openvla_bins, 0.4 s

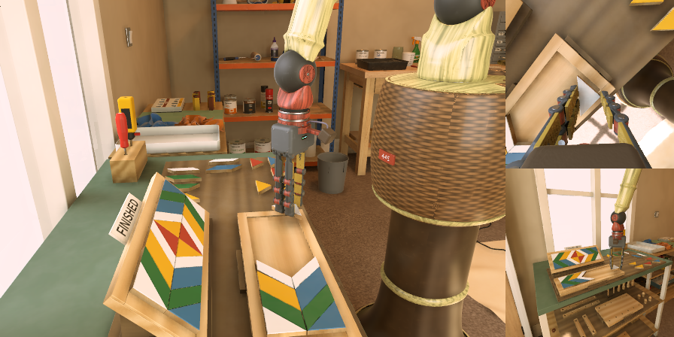R 85 71 832, 1 93 36, 64 -29 72, 38. Base. Camera 445, -1 -93 -37

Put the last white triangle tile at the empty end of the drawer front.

127 130 129 128 128 128 58 128 128 128
